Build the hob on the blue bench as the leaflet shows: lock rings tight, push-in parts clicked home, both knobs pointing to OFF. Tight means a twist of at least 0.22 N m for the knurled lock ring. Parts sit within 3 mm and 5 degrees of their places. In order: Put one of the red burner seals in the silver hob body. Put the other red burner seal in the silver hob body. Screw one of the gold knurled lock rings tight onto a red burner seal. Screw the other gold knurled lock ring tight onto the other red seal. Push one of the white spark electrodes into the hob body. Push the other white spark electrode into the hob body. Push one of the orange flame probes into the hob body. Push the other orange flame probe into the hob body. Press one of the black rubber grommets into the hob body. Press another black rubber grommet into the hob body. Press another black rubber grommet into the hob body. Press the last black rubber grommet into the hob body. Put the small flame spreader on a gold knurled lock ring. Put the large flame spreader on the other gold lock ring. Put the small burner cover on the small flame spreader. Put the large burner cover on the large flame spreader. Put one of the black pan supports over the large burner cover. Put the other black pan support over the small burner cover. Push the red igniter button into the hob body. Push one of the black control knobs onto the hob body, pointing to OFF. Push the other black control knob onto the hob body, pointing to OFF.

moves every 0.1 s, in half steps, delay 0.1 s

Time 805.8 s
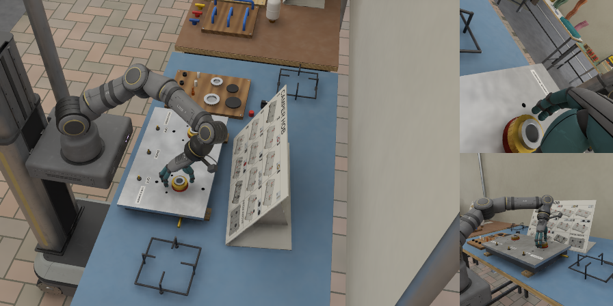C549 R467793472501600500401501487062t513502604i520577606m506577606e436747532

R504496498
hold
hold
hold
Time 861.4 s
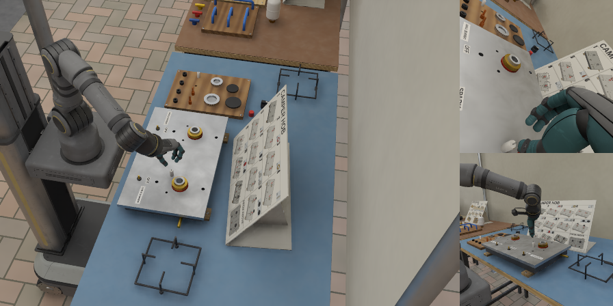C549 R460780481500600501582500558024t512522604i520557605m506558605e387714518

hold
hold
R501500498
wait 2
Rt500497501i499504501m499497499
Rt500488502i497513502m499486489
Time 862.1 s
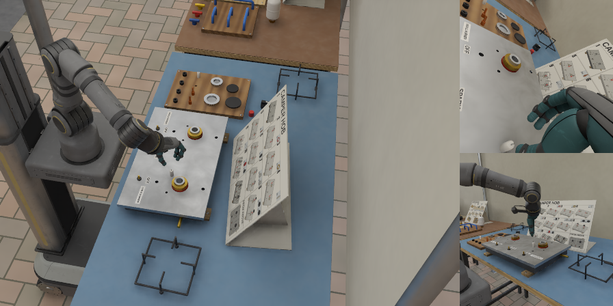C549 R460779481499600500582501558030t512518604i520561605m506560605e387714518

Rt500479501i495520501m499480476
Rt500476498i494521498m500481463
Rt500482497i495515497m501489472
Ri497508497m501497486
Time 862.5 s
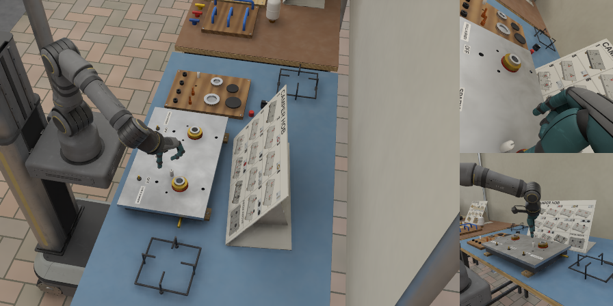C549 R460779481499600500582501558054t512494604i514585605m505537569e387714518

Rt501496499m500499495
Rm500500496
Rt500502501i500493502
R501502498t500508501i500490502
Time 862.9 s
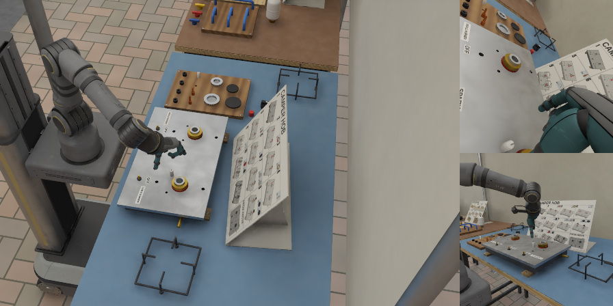C549 R460779481499600500582501558060t513490603i513589604m505536564e387714518

R503506497t500512501i500488501
R501514496t500511501i500488500
R500522497t500509500i500490499
R498528499t500505499i500489500
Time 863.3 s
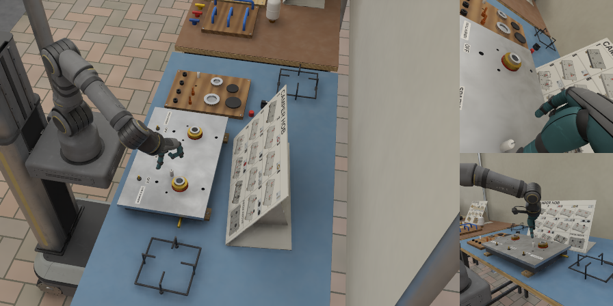C549 R460781481499600499582501558040t513502606i513573605m505536563e388715517

R498530499502502501500t500503498i500488500
R500532500t500507499i500495500
R501532498t500510500i500495500
R503530500t500511500i500497500
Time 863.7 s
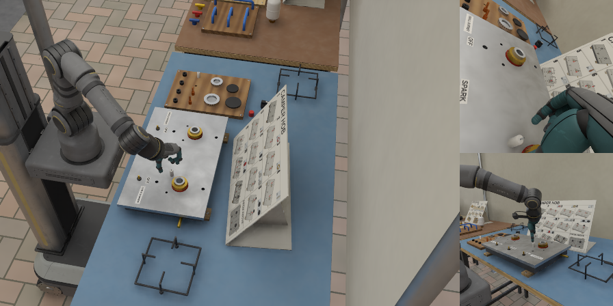C549 R460787481499600500582501557028t513509604i513563605m505536563e389715516

R503528500t500502500i500496500
R503522500t500509498i501487497m500500498
R500516500t500503500i500499500m500501500
Rt500506499i500496499
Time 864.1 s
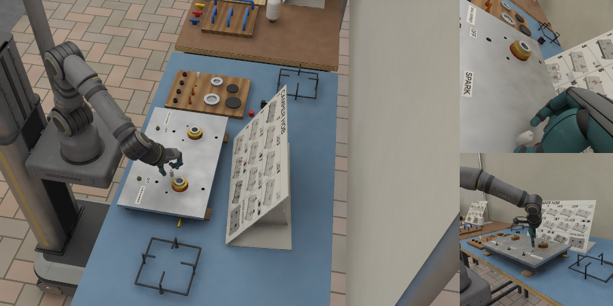C549 R461791481499600500582501557015t513518604i513554604m505536562e391715515

Rt499500501i499506502m500500501
Ri500504501
Rt500499501
hold
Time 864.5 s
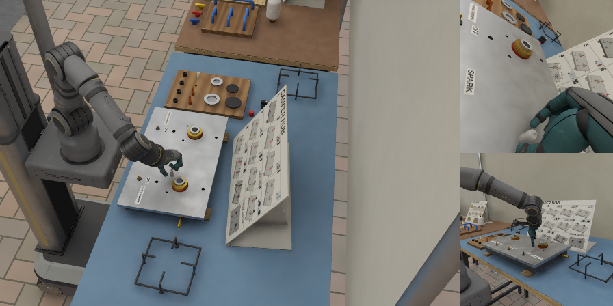C549 R460792481499600500582501557016t513519605i513559606m505536563e390715515

hold
R503500497t500503500i499498500
Rt500507499i500494499m500500499
Rt500504500i500497500m500501500
Rt500505500i500494500m500501500
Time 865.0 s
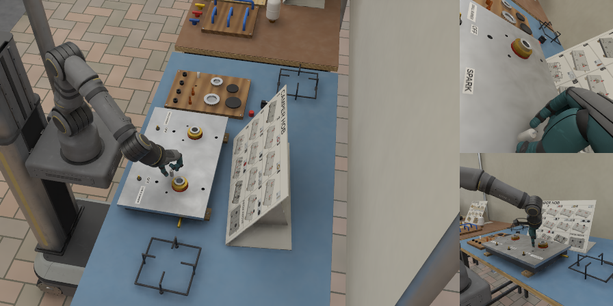C549 R461792481499600500582501557010t513524604i513556605m505537562e391715515

Rt500504500m500500501
Rt500505500i500494500
Rt500505500i501494500
Rt500505500i501494500
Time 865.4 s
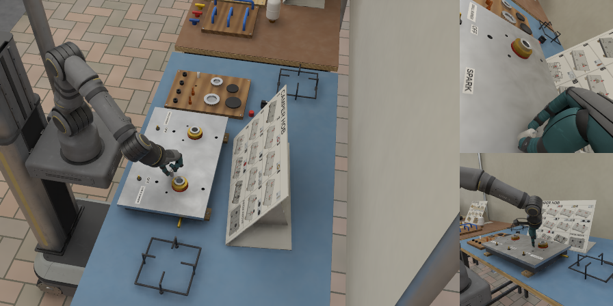C549 R461792481499600500582501557003t513528605i513550606m505537563e391715515

Rt500501500
Rt500505498i500495498m500500499
Rt501509496i501491496m500500497
Rt501513495i502489495
Rt501512496m500500497
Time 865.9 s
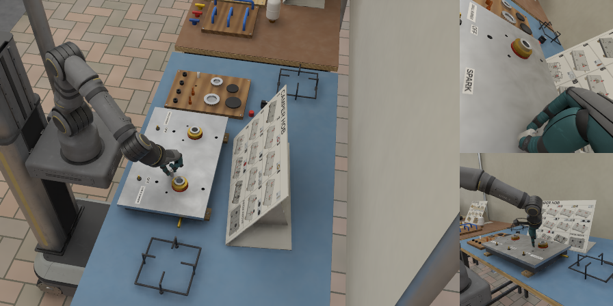C549 R461792481499600500582501557001t513529604i513548605m505537561e391715515

Rm500500497
hold
Rm500500497
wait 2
Rm500500498
hold
R501496498
Rm500500498
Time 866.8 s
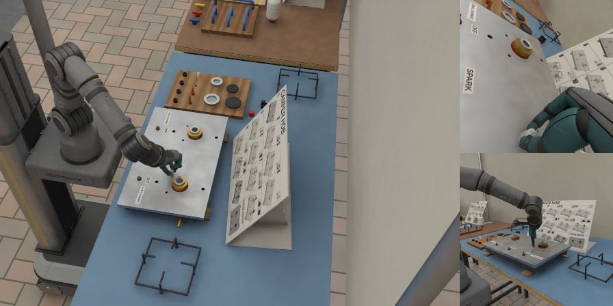C549 R461792481499600500582501557001t513529604i513548605m505537555e391715515

R500496500
R500498500
hold
hold
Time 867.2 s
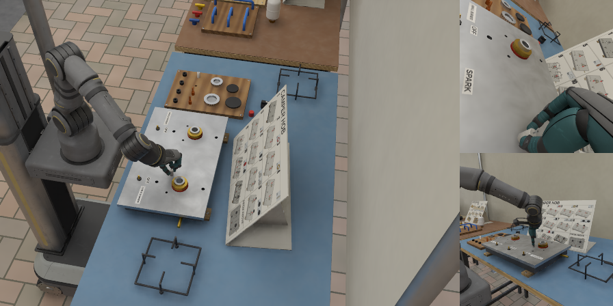C549 R461792481499600500582501557001t513529604i513548605m505537553e391715515

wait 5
R500498500t502516495i502486495m500501499
R500496500t502517494i502485494
R501492498i503484494
R501490498
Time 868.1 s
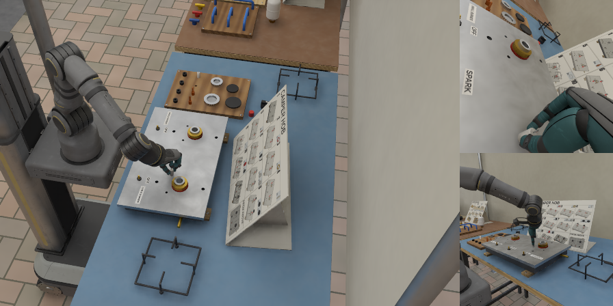C549 R461791481499600500582501557001t513530604i513549605m506538553e390715515

R501490498
R500490500
hold
hold
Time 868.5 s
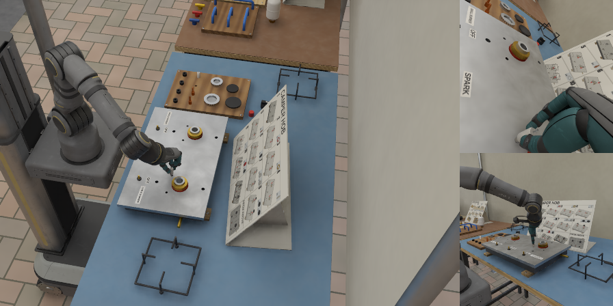C549 R461789481499600500582501557001t513530604i515549606m506538552e390715516

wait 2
R501504498
R501506498
R501508498t503515494i502483493
R500510500
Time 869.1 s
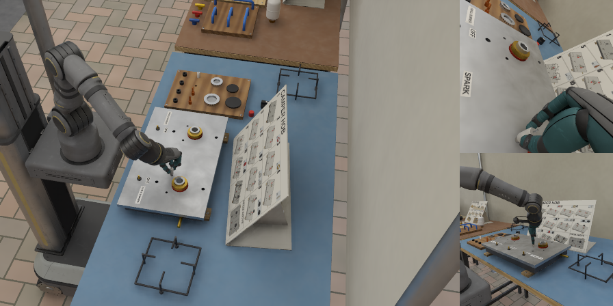C549 R461790481499600500582501557001t513530604i516548606m506538552e390715515

R500510500
R500510500t504512496i497485493
R500508500t506506499i495490496
R500510500t506505499i496492497
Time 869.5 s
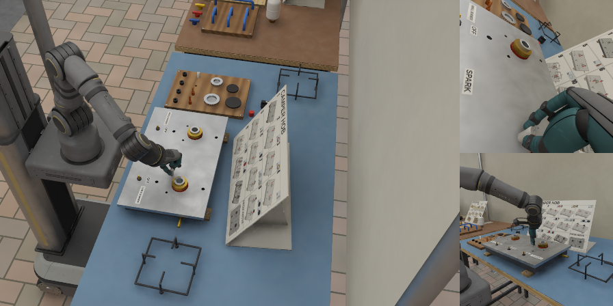C549 R461792481499600500582501557001t511530604i515548606m506538552e391715515

R501510498i499493497
R501510498t504510497m500500501
Rt504511497i501491497
R501506498500500500500t504512496i502490497
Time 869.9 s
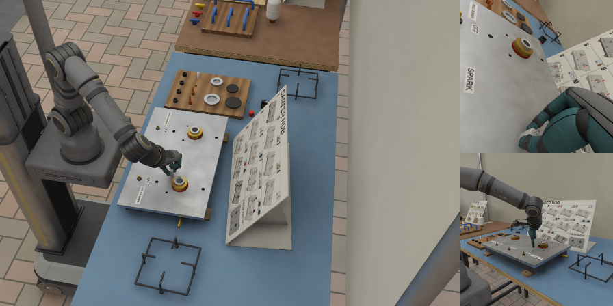C549 R461793481499600500582501557001t514529605i513548605m506538553e391715515

R501506498t503514495i502488496
Rt503515495i502486495m500500499
R501508498t503516494i502485494
hold
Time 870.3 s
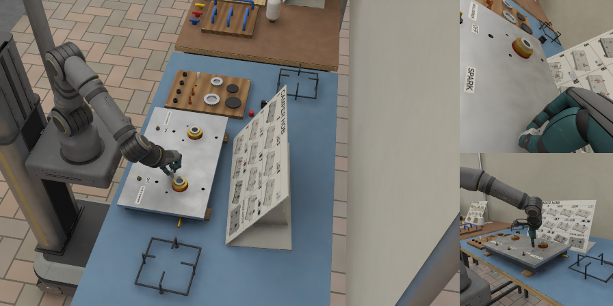C549 R461793481499600500582501557001t514529604i513548605m506538552e391715515

hold
hold
hold
hold
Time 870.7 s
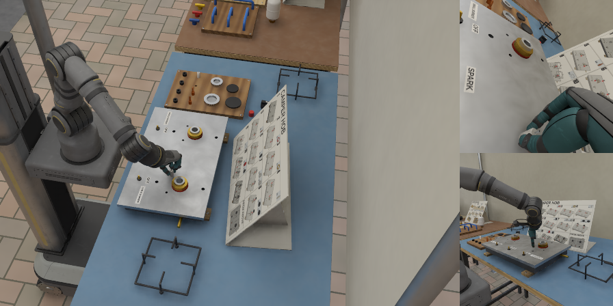C549 R461793481499600500582501557001t515530604i513548605m506538552e391715515

hold
R501506498
R501504498
R501502498
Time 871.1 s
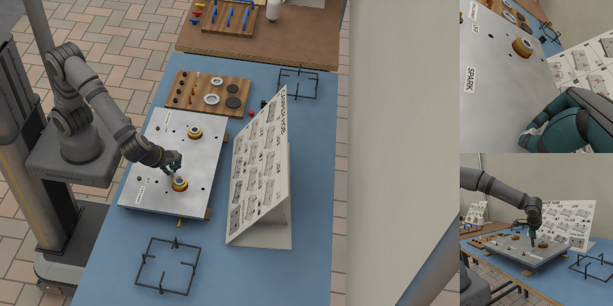C549 R461793481499600500582501557001t515530604i513548605m506538552e391715515

R503500500
Rt501516494
hold
R501502498
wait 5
R501500498
hold
hold
Rt500511496i502489496
Rt499507498i501493498
hold
Rm500500501
Rt500510497i502491497
Rt500511496i502489496
Rt500513496i502488495
Rt500508498i501493498m500500499
Ri501492497
Rt500511496i502490496
Rt500513495i502488495
Rt500511496i502490496
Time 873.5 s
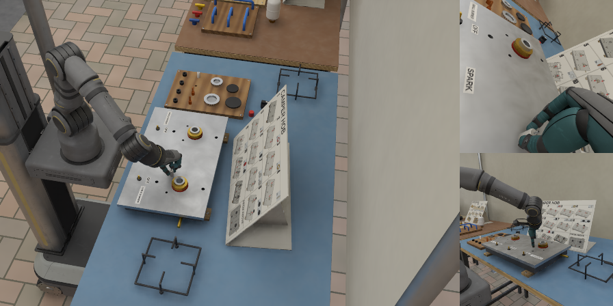C549 R461793481499600500582501557001t514529604i514548605m506538552e391715515

Rt499507498i500493498
Rm500500501
hold
Rt500509497i502491497
Rt500511497i502489496
Rt500513496i502488495
Rt500511497i502489496
Rt500513496i502488496m500500499
Rt500514495i502487495
Rt500509497i501491497
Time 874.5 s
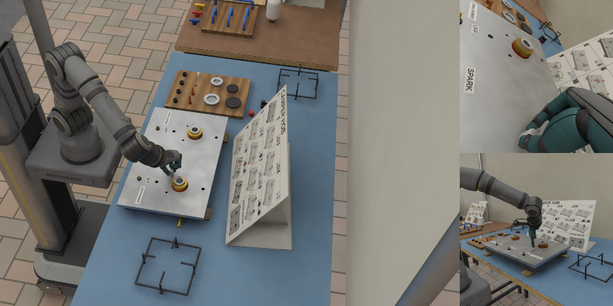C549 R461793481499600500582501557001t514529605i513548605m506538552e391715515

Rt499511496i501489496
Rt500513496i502487495
Rt500515495i502486494
Rt500516494i503484493
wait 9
R501498498
hold
hold
R501500498
hold
hold
hold
hold
R501498498
hold
hold
hold
hold
R501498498
hold
hold
hold
hold
hold
hold
R501496498
hold
R503496497
hold
hold
hold
hold
hold
hold
hold
hold
R501500498
hold
hold
hold
R501500498
hold
hold
hold
Rt499512496i502489496
R501498498t500503499i501497499
Rt500499500i500501500
R501498498t500499500i499501500
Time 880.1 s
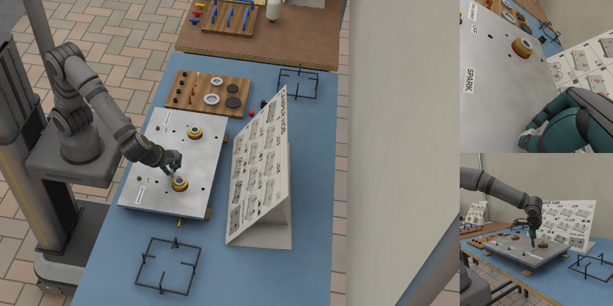C549 R461792481499600500582501557003t514528605i514549606m506538552e391715515

Rt500498500i499501500
Rt500498500i500502500
Rt499494500i499507500m500500502
Rt499493500i499509500m500499504
Rt499495500i499507500m500497505
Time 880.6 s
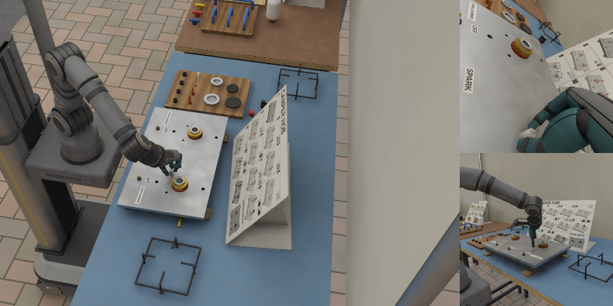C549 R461792481499600500582501557011t514522605i513555606m506538554e391715515

Rm500500504
Rm500500503
Rm500501505
hold
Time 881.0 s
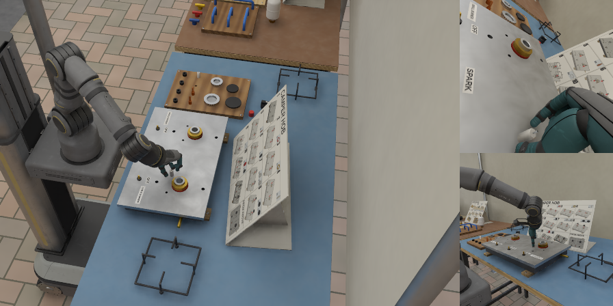C549 R461792481499600500582501557015t513520605i513559606m506536559e391715515

Rm500500503
hold
hold
R501486498
R502472501
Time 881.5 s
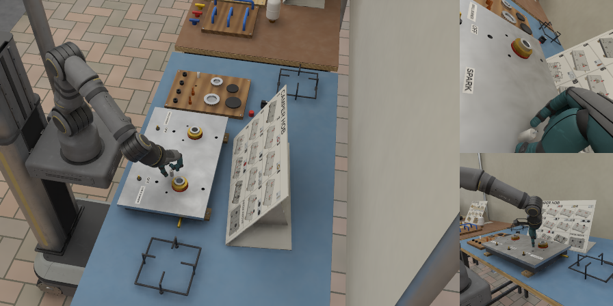C549 R461792481499600500582501557015t513520605i513559606m506536562e391715515

R502450510
R503438525500500497500
R503436549
R504450573
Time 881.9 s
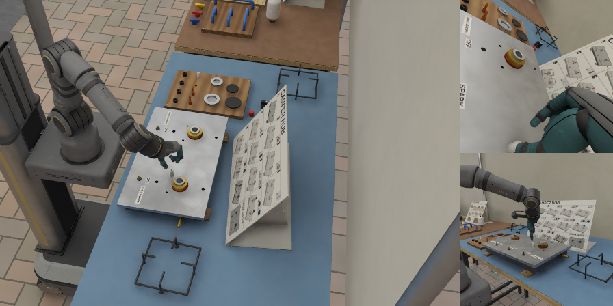C549 R461780487500600500582500557015t513520605i513559606m506536562e386714519

R508468592
R510484599
R512496603
R513500604
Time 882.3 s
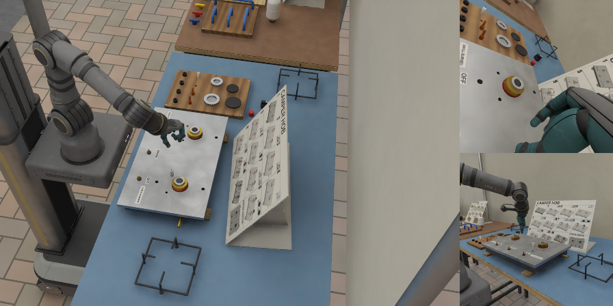C549 R463778502500600500582500557015t513520605i513559606m506536562e378713526

R514502602
R513500601
R514498599
R514496599
